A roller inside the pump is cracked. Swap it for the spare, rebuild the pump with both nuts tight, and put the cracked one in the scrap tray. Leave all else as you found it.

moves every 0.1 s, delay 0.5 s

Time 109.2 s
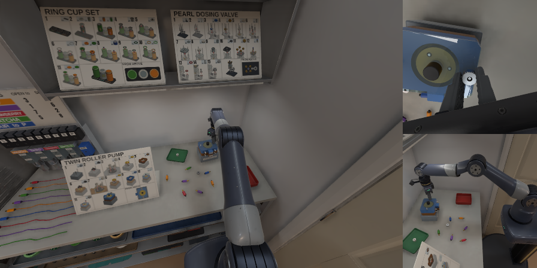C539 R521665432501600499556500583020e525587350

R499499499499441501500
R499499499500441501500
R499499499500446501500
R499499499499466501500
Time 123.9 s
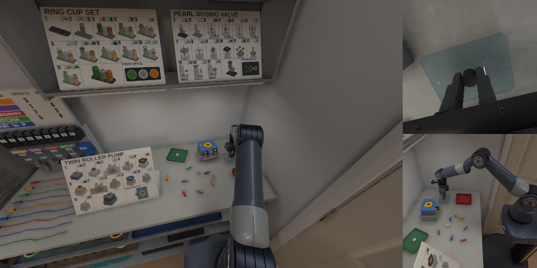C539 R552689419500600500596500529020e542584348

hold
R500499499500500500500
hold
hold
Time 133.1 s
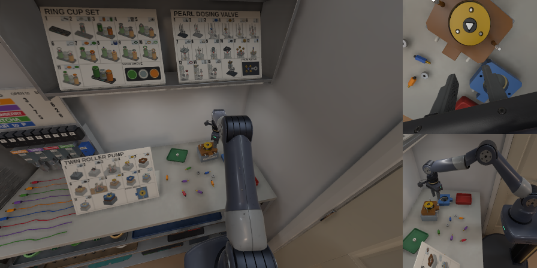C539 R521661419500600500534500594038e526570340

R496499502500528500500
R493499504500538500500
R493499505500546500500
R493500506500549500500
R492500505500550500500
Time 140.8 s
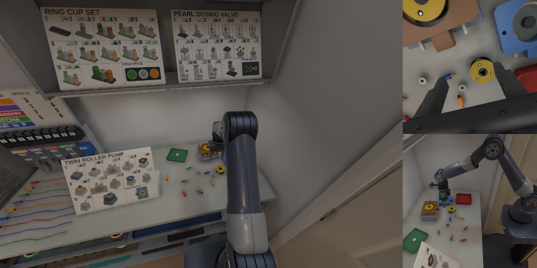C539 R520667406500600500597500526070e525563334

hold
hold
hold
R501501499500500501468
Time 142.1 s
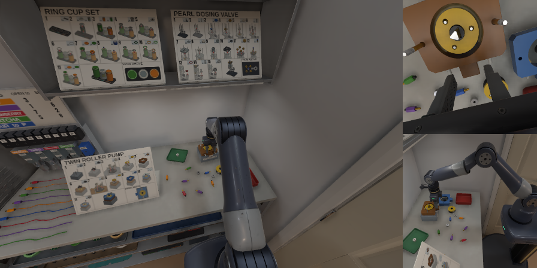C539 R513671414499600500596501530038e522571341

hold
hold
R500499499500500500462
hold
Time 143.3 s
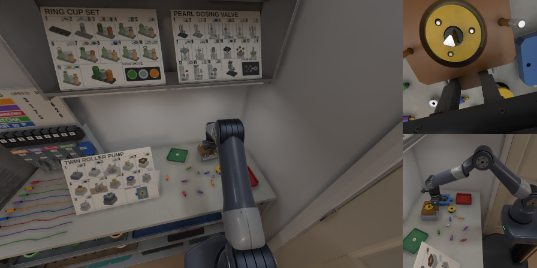C539 R513678414500600499596501530029e521574343

R502473499
R504469499
R518472495
R539482490
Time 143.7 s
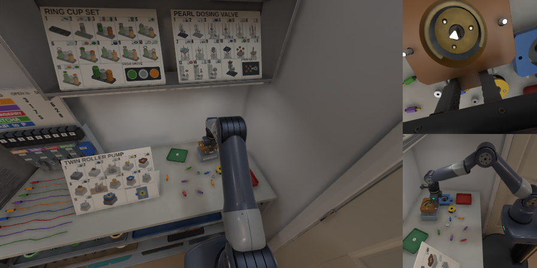C539 R513668414500600500596500529029e522569339

R555493487
R559499486
R558508486
R555519486
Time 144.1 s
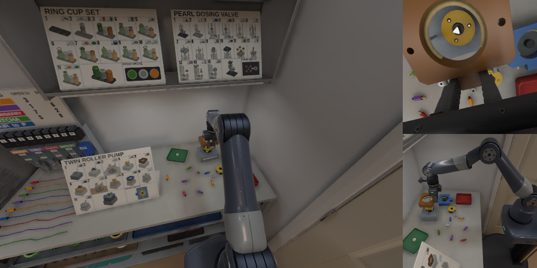C539 R517656413500600500596500529029e524564335

R543533489
R530546492
R517548495
R508539497501499500500
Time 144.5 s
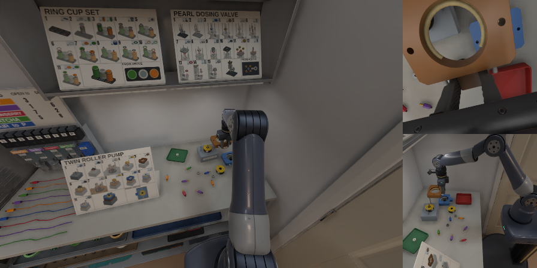C539 R541656408499600500596501529029e535560332

R503523499
R500508499
R499500499
hold
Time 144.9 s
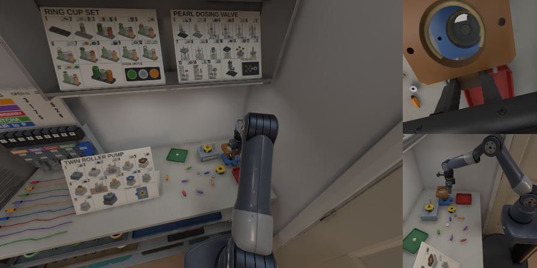C539 R556675404500600500596500529029e543567336

hold
R500507500
R500515499
R500514499
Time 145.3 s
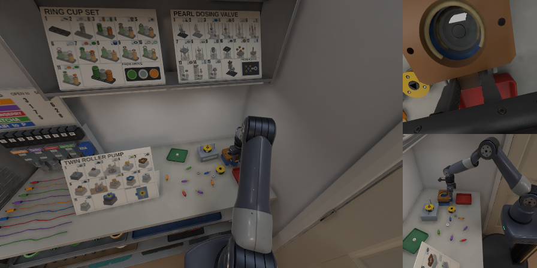C539 R557681404500600500596500529029e544570338

R500508499
R500503500
hold
R500501499
hold
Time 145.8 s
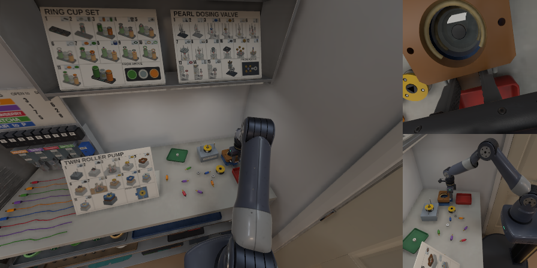C539 R556686404500600500596500529029e544572340

R500499499
hold
hold
hold
hold
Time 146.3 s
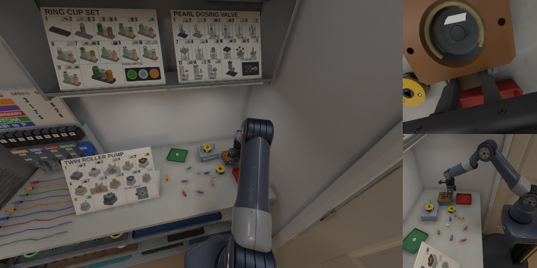C539 R557687405500600500596500529029e544573341

hold
hold
hold
R500498499501500500510
R500499499500500500509
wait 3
R500489499
R500472499
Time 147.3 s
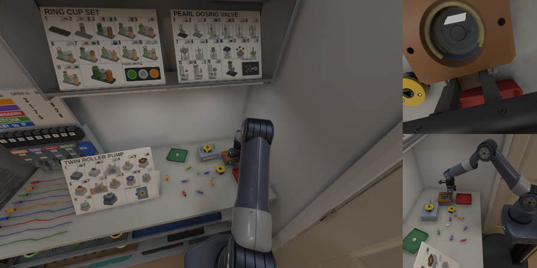C539 R557687404500600500596500529039e544573341

R489463505500504500500
R472464514500509499500
R457469521500513499500
R450474524500515500500
R449479525500516500500
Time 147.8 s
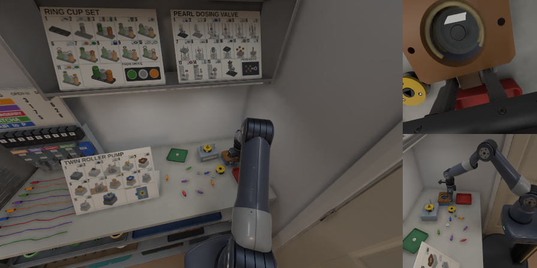C539 R556683404500600500596500529038e544570338

R449480526500517500500
R448480526500517500500
R448480526500516500500
R457489521501513501500
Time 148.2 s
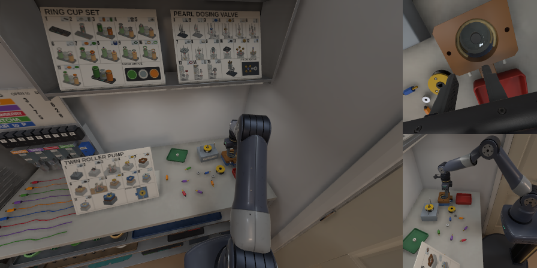C539 R542669412500600500599499515038e534568338

R473504513501509501500
R487509506500505500500
R496505502
hold
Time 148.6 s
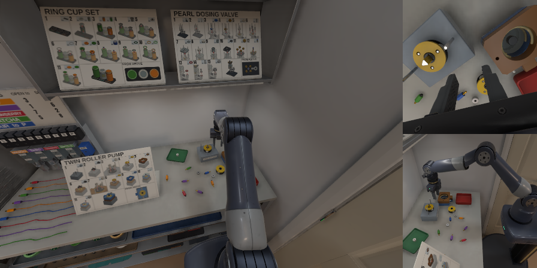C539 R519660423501600500599499489038e523576344

hold
hold
hold
hold
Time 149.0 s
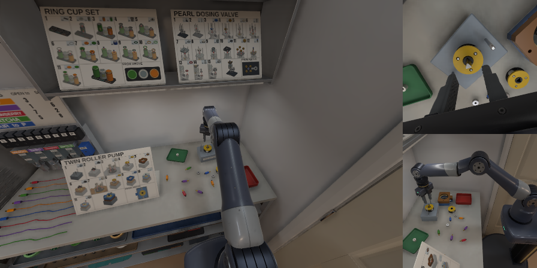C539 R508661429501600500597499478038e519582347

R501500499
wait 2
R501499499500500500532
R501501499
R500502499
R500503499501499501500
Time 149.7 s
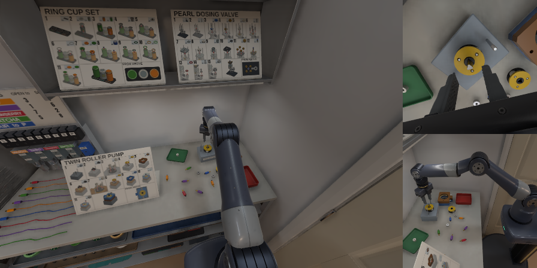C539 R509661429500600500598500478038e519582347

R500504499
R501507499500500500500
R500511499
R500517499
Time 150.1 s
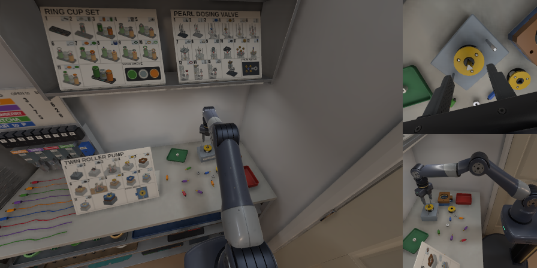C539 R509662429500600500598499478061e519582347

R500521499
R501523499
R501520499
R501511499
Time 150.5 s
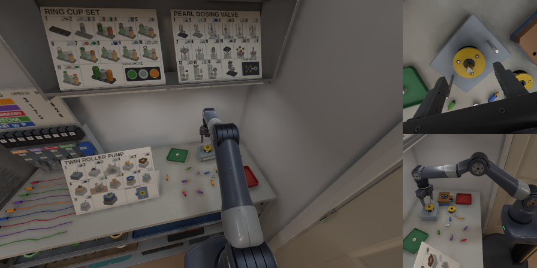C539 R509665429500600500598500479070e519583347

hold
hold
hold
hold
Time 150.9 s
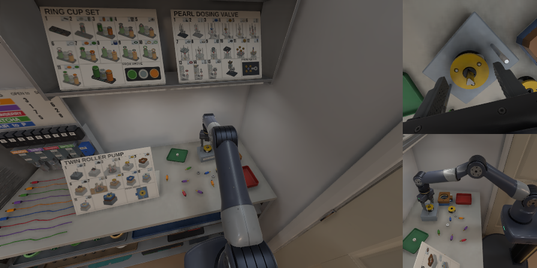C539 R509675429500600500598500479070e519587349

R500499500500500500482
hold
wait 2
R501497499
R501489499
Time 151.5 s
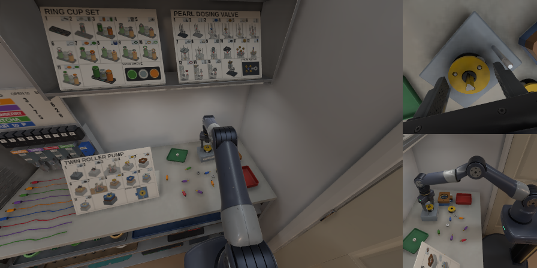C539 R509676429500600500598500478070e519587349

R500481499500500500490
R500476499
R501474498500499500500
R506468494501497500500
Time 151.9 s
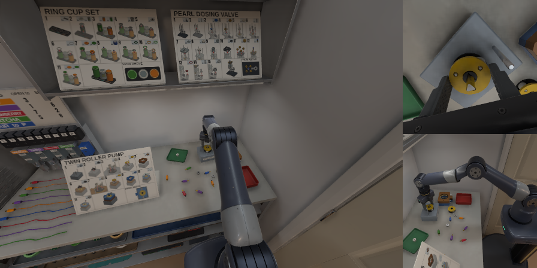C539 R509676429500600500598500479058e519587349

R513467488501495500500
R524480475501491500500
R533500463500489500500
R533511456499490500500
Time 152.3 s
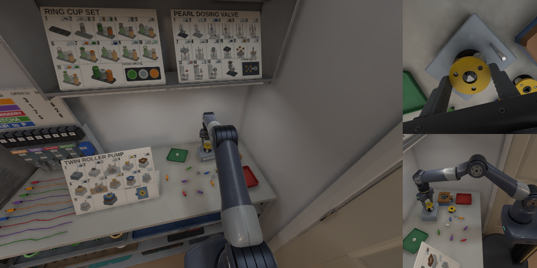C539 R509667429500600500598500479058e519583347

R528516452499492500500
R521522452499492500500
R518526452499491500500
R515530452499491500500
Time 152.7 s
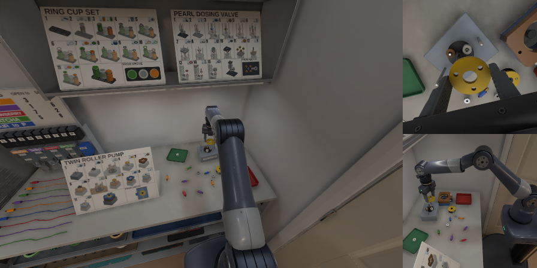C539 R516658421500600502599500489058e524568339

R514530454499491500500
R513531456499491500500
R511531461500492500500
R508529473500495500500
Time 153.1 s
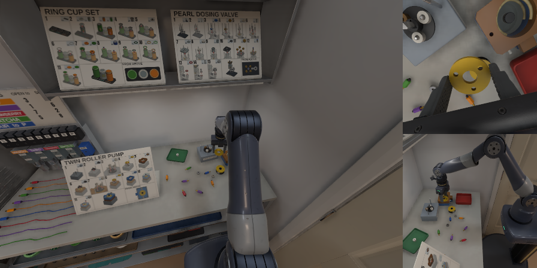C539 R528667401500600501600500503058e529558330

R504523487500498500500
R501514495
hold
hold
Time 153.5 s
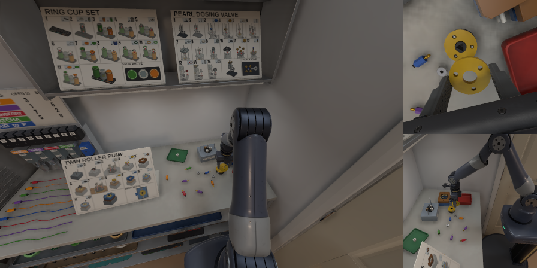C539 R534681381500600500599500516058e532556328

hold
hold
hold
R500499500
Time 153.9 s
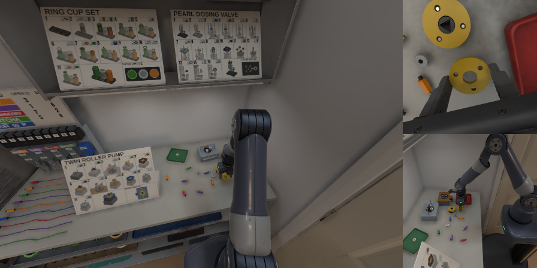C539 R535689376500600500598500520058e533559330

hold
R500500500
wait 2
R500509499500499500500
R500518499
R500517500
R501510500
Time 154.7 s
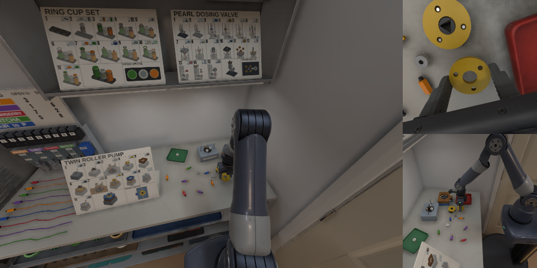C539 R535689376500600500598500520058e533559331

R501505499
hold
hold
R500501499500500500512
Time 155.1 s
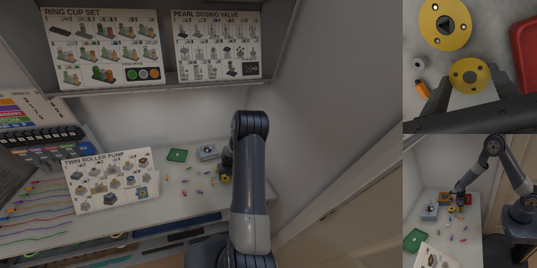C539 R535694376500600500598500521058e533562334

hold
hold
hold
R499491499
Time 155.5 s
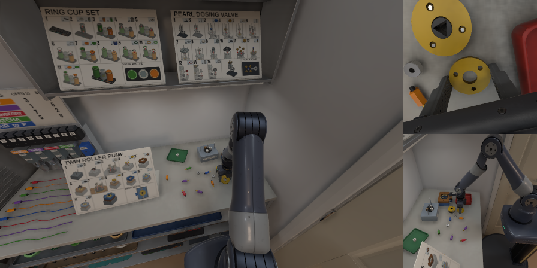C539 R535696377500600500598500521058e533563335

R499474499
R496462508500497500500
R488459523500492500500
R480464537500488500500
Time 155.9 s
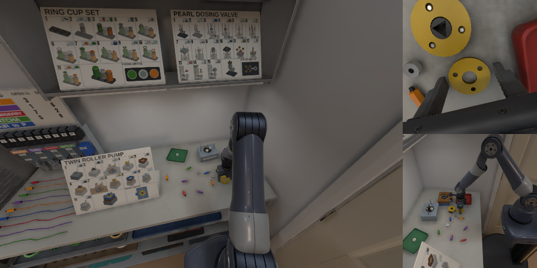C539 R535696377500600500598500521070e533563335

R475471545500486500500
R473475549500484500500
R474475550500484500500
R474476549500485500500
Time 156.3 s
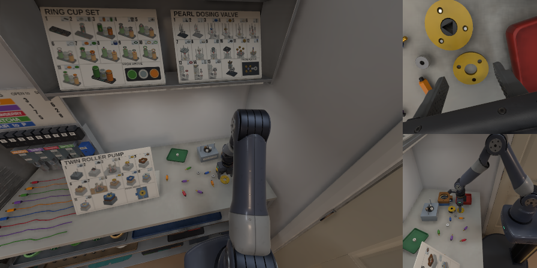C539 R534684380500600500597500524070e531557329

R474476549500484501500
R475476547500485501500
R476477545501486500500
R478483540501488500500
